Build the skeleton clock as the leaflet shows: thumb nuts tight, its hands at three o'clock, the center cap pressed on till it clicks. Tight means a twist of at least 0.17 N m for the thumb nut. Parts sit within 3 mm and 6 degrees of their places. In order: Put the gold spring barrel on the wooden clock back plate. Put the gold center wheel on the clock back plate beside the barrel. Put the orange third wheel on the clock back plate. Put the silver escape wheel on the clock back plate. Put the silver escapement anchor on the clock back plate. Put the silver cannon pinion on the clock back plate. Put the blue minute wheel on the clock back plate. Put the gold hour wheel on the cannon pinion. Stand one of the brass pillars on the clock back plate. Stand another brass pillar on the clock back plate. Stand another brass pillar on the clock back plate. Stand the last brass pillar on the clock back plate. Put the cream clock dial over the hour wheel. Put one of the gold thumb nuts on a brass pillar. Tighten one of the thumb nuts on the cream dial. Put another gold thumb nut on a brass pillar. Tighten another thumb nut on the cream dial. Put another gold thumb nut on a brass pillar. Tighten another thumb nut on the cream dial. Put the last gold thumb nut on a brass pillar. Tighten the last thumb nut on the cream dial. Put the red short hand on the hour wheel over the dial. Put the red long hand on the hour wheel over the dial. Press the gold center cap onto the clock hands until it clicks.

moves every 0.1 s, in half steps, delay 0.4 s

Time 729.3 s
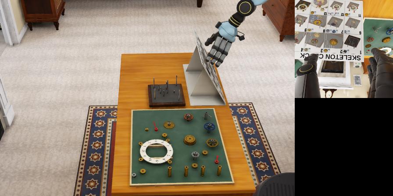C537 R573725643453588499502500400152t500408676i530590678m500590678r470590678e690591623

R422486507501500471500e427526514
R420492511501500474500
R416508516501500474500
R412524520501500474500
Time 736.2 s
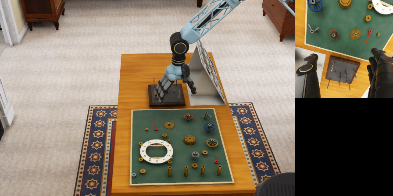C537 R532763597499600500404499474152t500408676i530590678m500590678r470590678e615617598

R528512422e509476457
R513508460e512482477
Re511488496
R497504502
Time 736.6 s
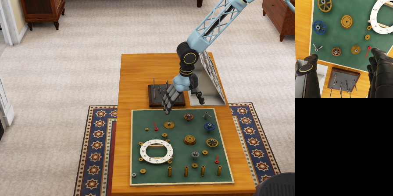C537 R541765576500600500403500474152t500408676i530590678m500590678r470590678e616612589

hold
hold
hold
Ri500502499r500502499
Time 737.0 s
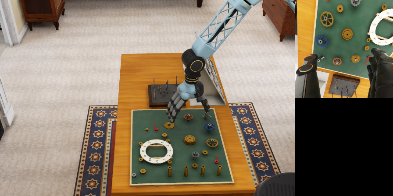C537 R543766571500600500403500474152t500408676i530590678m500590678r470590678e616611586

Ri500511495r500511495
Ri500517491r500517491
Ri500523487r500523487
Ri500521487r500521487
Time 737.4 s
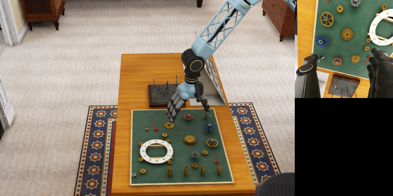C537 R543766571500600500403500474152t500408676i530590678m500590678r470590678e616612586

Ri500518487r500518487
hold
hold
hold
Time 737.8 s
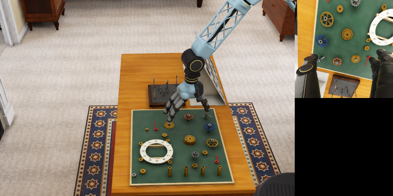C537 R543765570500600500403500474152t500407676i530615665m500590678r470615665e616612586

R498512492t500504500m500497500
R499522482t500507500m500493500
R499530475t500509500m500491500
R499530475t500510500m500490500
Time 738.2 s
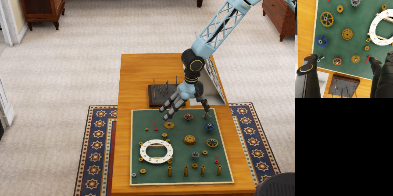C537 R543765571500600500403500474152t500407676i530625657m500590678r470625657e616612586

R500530477t500510500m500490500
R500530477t500508499m500490499
R500530477t500507499m500490499
R499528479t500506500m500490500
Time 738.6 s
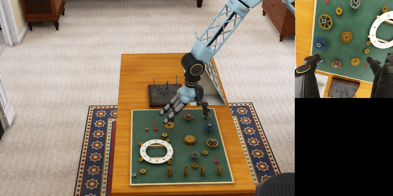C537 R543770566500600500403500474136t500419677i530625657m500578679r470625657e613614584

R501528478t500506500m500489500
R500528477t500507500m500489500
R499530475t500508500m500489500
R497528476t500509500m500489500
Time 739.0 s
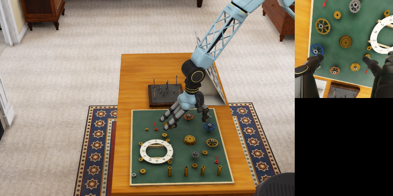C537 R544775562500600500403500474117t500427676i530625657m500567678r470625657e610616581

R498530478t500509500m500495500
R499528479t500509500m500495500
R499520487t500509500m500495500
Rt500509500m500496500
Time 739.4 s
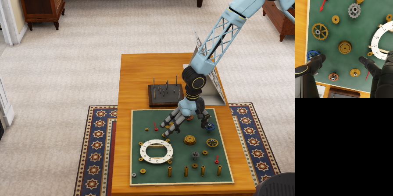C537 R544780557500600500403500474095t500434676i530625657m500553678r470625657e607619578

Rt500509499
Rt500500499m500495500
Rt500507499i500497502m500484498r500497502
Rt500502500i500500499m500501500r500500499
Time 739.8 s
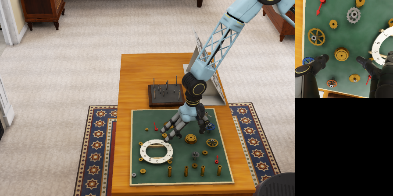C537 R544784554500600500403500474080t500444676i530625657m500548678r470625657e604621575

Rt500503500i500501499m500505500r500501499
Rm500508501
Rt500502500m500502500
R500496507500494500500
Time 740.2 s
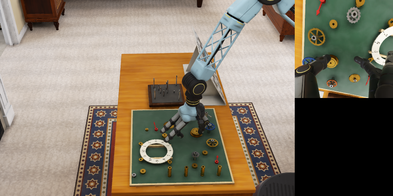C537 R544784554500600500403500474065t500450675i530622659m500538677r470622659e605621576

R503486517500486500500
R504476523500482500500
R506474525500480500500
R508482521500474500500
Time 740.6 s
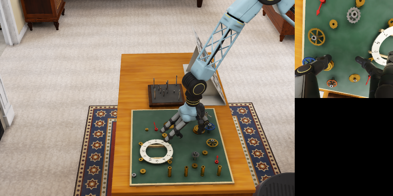C537 R544783555500600500404500471071t500452676i530625657m500545678r470625657e605621576

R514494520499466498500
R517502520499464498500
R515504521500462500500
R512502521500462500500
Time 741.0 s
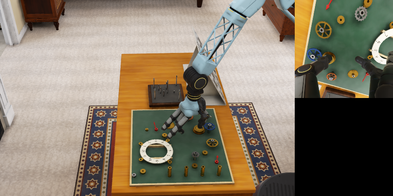C537 R546778559500600500409500459070t500452676i530625657m500545678r470625657e609617581

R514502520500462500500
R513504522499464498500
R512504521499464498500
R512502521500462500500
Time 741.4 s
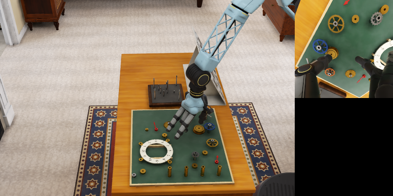C537 R549778563500600500425500434070t500452676i530625657m500545678r470625657e611617587

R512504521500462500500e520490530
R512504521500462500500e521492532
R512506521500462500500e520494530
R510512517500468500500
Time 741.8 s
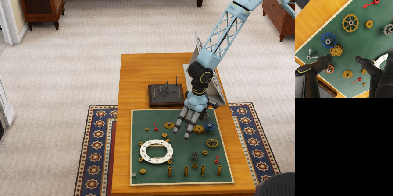C537 R552778567500600499442500418070t500452676i530625657m500545678r470625657e613617593

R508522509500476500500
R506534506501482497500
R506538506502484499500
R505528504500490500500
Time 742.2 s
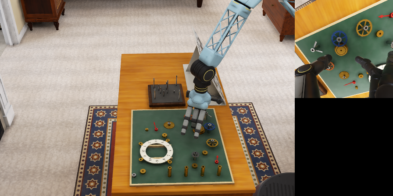C537 R555779571500600500467500406070t500452676i530625657m500545678r470625657e615618600

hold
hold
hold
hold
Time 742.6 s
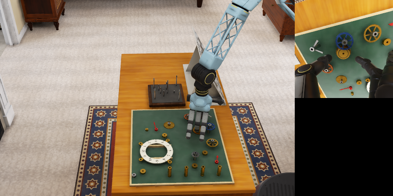C537 R556784572501600500476500403070t500452676i530625657m500545678r470625657e613621601

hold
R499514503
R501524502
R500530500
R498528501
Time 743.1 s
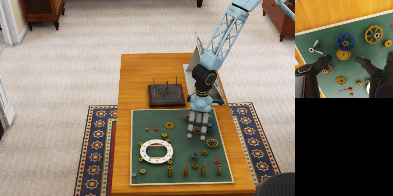C537 R556784572500600500476500403070t500452676i530625657m500545678r470625657e613621602

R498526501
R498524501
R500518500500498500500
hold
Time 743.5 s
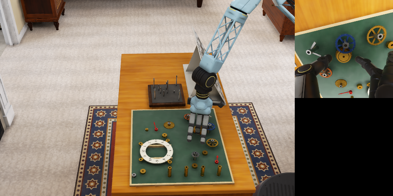C537 R556789572501600500476500403070t500452676i530625657m500545678r470625657e610624601

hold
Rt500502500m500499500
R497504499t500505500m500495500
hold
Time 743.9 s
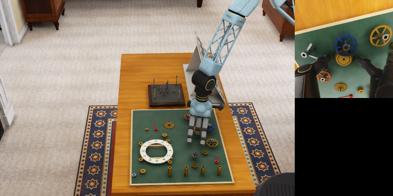C537 R557792572500600500477500403070t500452676i530625657m500545678r470625657e609626601

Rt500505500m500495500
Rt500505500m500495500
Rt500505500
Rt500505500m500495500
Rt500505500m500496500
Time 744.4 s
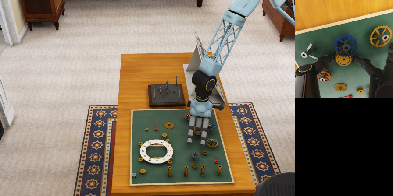C537 R557792572500600500477500403062t500456676i530625657m500542678r470625657e609626601

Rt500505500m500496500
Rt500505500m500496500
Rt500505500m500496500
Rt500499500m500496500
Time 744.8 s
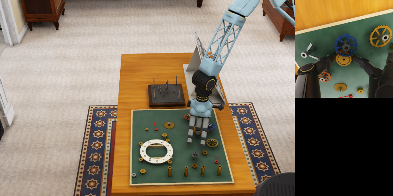C537 R557792572500600500477500403053t500461676i530625657m500537678r470625657e609626601

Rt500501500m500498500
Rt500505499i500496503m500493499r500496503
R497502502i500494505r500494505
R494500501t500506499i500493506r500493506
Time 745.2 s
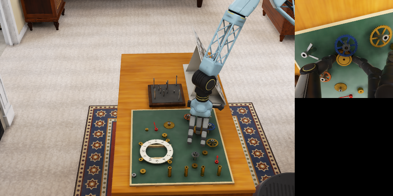C537 R557792572500600500477500403046t500465676i530624658m500534678r470624658e609626601

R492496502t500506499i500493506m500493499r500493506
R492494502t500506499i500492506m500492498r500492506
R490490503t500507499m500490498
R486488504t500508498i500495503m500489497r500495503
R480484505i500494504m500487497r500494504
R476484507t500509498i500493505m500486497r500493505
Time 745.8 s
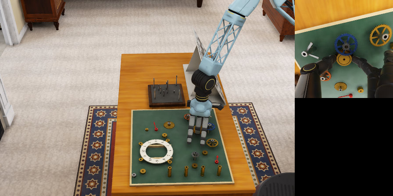C537 R556791572500600500477500403044t500466676i530616664m500533678r470616664e609625601

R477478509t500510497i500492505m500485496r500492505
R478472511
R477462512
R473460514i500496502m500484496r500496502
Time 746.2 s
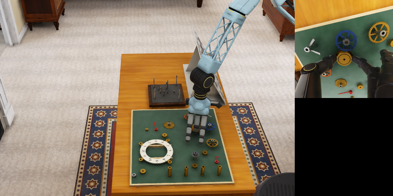C537 R553787573500600500477500403043t500467676i530608670m500533678r470608670e610624602

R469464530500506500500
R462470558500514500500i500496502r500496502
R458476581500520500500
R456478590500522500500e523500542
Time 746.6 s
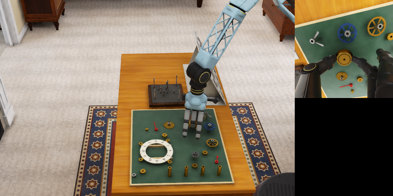C537 R549780575500600500477500403042t500467676i530602673m500533678r470602673e613622604

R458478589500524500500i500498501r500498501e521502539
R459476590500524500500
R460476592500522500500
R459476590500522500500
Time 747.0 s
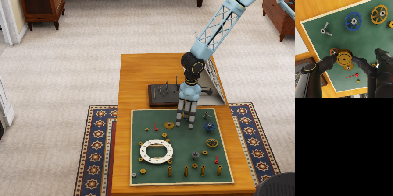C537 R542775586500600500467500405042t500467676i530598675m500533678r470598675e616623611

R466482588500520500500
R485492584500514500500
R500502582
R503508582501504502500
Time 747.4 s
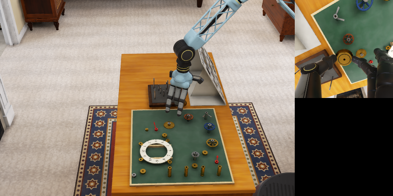C537 R533768606501600499451500413042t500467676i530597676m500533678r470597676e618626618

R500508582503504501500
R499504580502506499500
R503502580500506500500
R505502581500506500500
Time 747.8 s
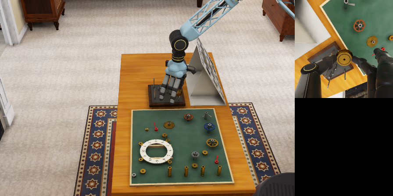C537 R531767621501600499445500416042t500467676i530597676m500533678r470597676e620628624

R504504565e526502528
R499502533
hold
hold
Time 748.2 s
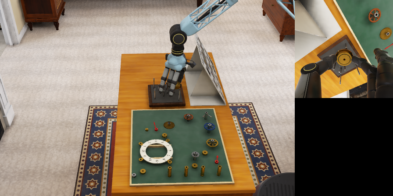C537 R532768637500600499442500418042t500467676i530597676m500533678r470597676e623632630

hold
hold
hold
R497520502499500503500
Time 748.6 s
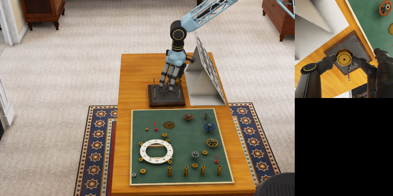C537 R533768643501600499441500419042t500467676i530597676m500533678r470597676e624633632

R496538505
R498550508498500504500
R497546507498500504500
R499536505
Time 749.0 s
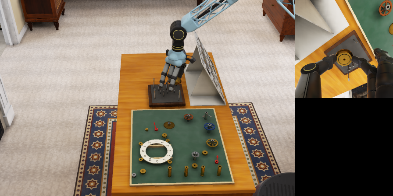C537 R532768643500600500441500419042t500467676i530597676m500533678r470597676e624633633

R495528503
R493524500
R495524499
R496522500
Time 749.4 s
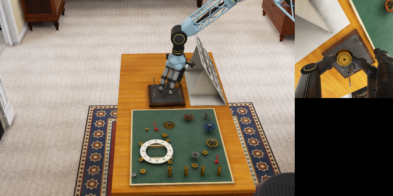C537 R532776645498600498441497419042t500467676i530597676m500533678r470597676e622638635

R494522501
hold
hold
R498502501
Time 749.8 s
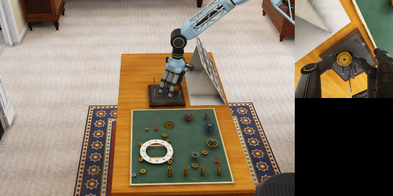C537 R532781645498600498441497419042t500467676i530597676m500533678r470597676e621641635

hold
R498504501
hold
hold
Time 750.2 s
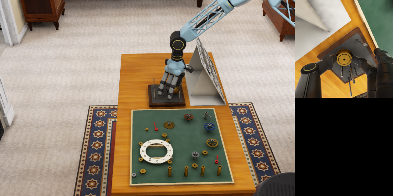C537 R531783645498600498441497419042t500467676i530597676m500533678r470597676e620642636

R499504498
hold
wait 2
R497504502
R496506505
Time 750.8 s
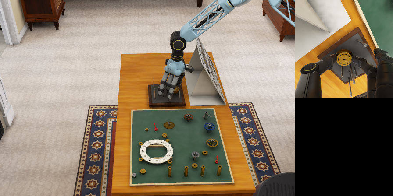C537 R531783644498600498441497419042t500467676i530597676m500533678r470597676e620642635

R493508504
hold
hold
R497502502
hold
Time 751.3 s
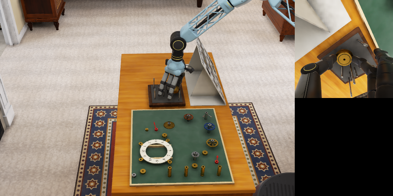C537 R531783645498600498441497419042t500467676i530597676m500533678r470597676e620643636

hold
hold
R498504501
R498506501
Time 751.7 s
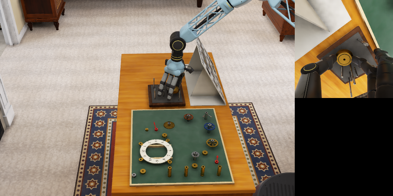C537 R531784645498600498441497419042t500467675i530597676m500533678r470597676e619643636

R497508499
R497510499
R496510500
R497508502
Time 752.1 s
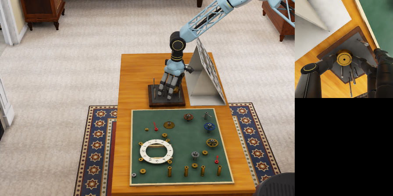C537 R531784645498600498441497419042t500468675i530597676m500533678r470597676e619643636

hold
hold
hold
R497506499
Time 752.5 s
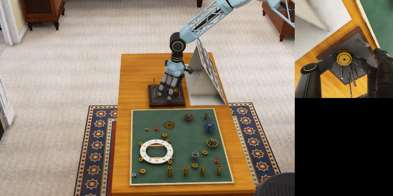C537 R531785645498600498441497419042t500468675i530597676m500533678r470597676e619644636

R499510498
R499512498
R500510500
R498508501
